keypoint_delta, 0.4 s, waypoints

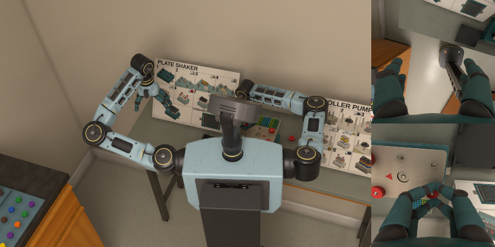R 84 1534 1318, 0 100 0, -95 0 31, 0, tips 19 0 126, 19 5 131, -19 5 130, -19 1 128. L -294 1294 1254, 0 100 0, 99 0 -12, 112, tips 19 66 131, 19 -66 131, -19 -66 131, -19 66 131. Base. Camera 1638, -9 75 66, 99 12 0

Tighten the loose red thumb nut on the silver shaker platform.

R502501499504500499495500502t499484504i500509498m500510499r500486502 L500500500500500500500500500 B500500500
